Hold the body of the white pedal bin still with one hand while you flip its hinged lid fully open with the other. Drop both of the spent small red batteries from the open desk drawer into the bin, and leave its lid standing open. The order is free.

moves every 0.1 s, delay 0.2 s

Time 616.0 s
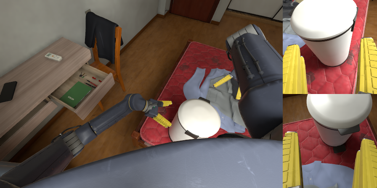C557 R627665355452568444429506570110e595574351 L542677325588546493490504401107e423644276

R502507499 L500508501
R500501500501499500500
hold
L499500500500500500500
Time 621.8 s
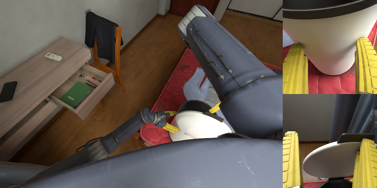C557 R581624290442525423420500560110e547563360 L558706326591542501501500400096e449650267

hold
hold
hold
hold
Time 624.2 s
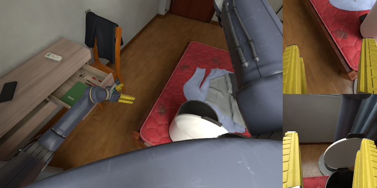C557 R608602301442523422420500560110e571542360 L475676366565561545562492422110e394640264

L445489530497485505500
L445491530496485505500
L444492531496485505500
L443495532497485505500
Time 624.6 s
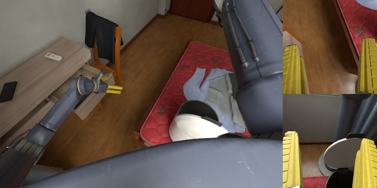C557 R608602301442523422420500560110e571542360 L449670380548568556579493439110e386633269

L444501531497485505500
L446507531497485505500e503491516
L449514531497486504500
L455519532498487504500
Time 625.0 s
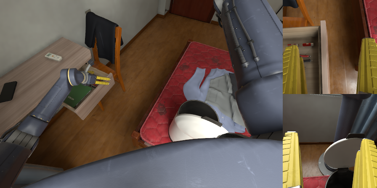C557 R608602301442523422420500560110e571542360 L425669393532573560591496458110e384627275

L469525533499490503500
L484530532499494503500
L495527525499497502500
L501520517
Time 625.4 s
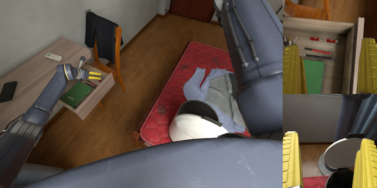C557 R608602301442524422420500560110e571542360 L409677407519576562596498473110e392624286

L503511508
hold
L500501500
hold
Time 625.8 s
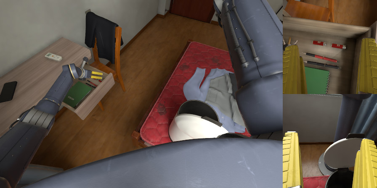C557 R608603301442523422420500560110e571542360 L408684413517577562597499474110e397622292

L500501500500499500500
L501499502501495496500
L501498504501491491500
L501498504501488487500
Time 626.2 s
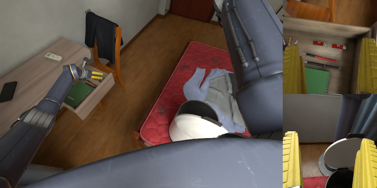C557 R608602301442523422420500560110e571542360 L408684413517577562597499476110e398623292

L501498505501487486500
L501498504501487486500
L501498504501487486500
L501498504501486486500
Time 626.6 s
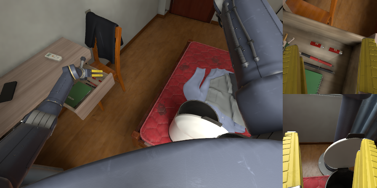C557 R608602301442523422420500560110e571542360 L409683415519572566598481492110e400625291

L502498505501486486500
L501497505501487486500
L500498505501487486500
L501498505501486486500
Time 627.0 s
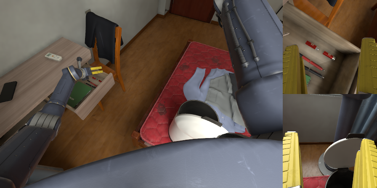C557 R608602301442523422420500560110e571542360 L409682417520568571592461511110e404627290

L502498505501486487500
L500497504501486487500e515508498
L500498504501487486500
L502498504502487486500
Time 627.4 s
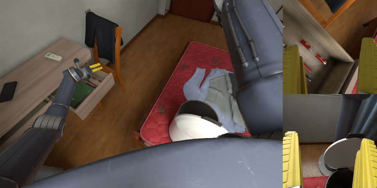C557 R608602301442523422420500560110e571542360 L410682419519563575580446525110e407629290

L501497505502486487500
L501498505501486486500
L500498505501486486500
L501498504501486486500
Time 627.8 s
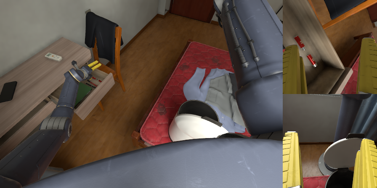C557 R608602301442524422420500560110e571542360 L410681420517558580561431538110e413632289

L501497504501486487500
L501497505501487487500
L501500505501487486500
L504505506501487486500
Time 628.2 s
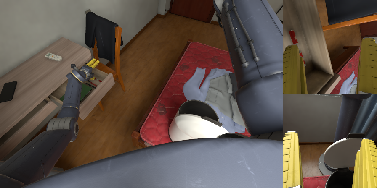C557 R608602301442524422420500560110e571542360 L410679422512554583537420547110e419633289

L508511508501488488500
L511516508500491492500
L512518507500494495500
L511518506500496497500
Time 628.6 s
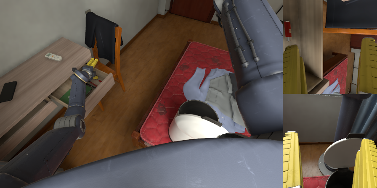C557 R608602301442524422420500560110e571542360 L412682425507551586510414550110e428632293

L509516505500497498500
L505509503
hold
L500500500500500500500
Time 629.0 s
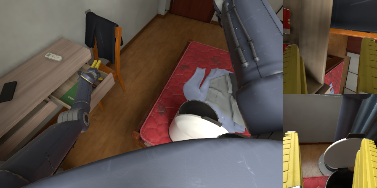C557 R608602301442523422420500560110e571542360 L416688427505550586503414550110e430628297

hold
L500500500
hold
L501501501
L502503502
L502504503
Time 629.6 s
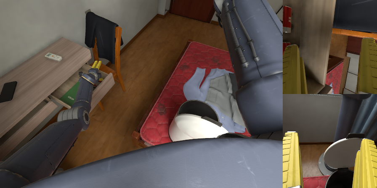C557 R608602301442523422420500560110e571542360 L417689428505551586503414550110e430627298

L501504502
L500503501
L500502500
L500501500
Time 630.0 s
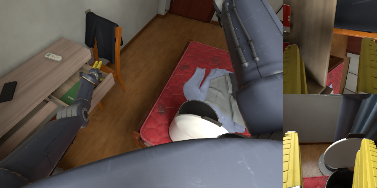C557 R608602301442523422420500560110e571542360 L417691428504550586503414550110e429625300

L500502500
hold
L500502500
hold
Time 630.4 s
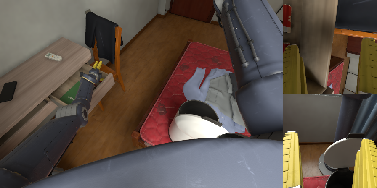C557 R608602301442523422420500560110e571542360 L417692429505551586503414550110e429624301

L500501500
L500501500
L500501500
L500501500
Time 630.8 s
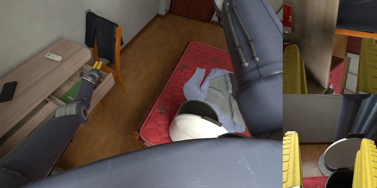C557 R608602301442523422420500560110e571542360 L417692429505551586503414550110e429624302

L500501500
L500501500
L500501500
hold
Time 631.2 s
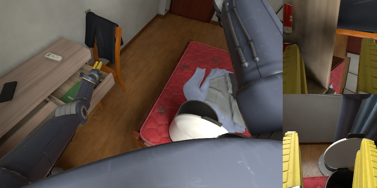C557 R608602301442523422420500560110e571542360 L417693428505551586503414551110e428623302

hold
L499501499
L498501498
L496501496
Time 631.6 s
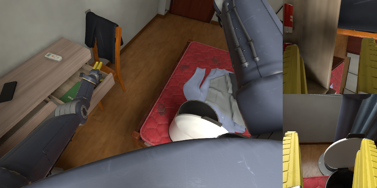C557 R608602301442523422420500560110e571542360 L417693428505551586503414550110e428623302

L494501494
L494501493
L494500492
L494500492
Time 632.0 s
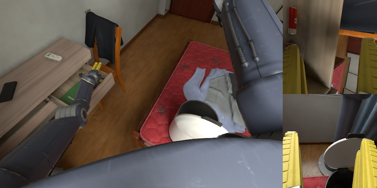C557 R608602301442523422420500560110e571542360 L415693426504551586503414551110e428626299

L494500492
L495500494
L497500495
L498500497
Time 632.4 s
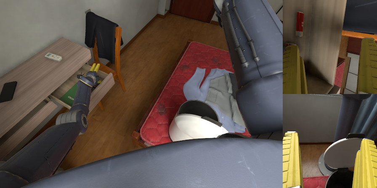C557 R608602301442523422420500560110e571542360 L413693423504551586503414551110e428631294

L499500498
L499497500
L500495501
L502494504
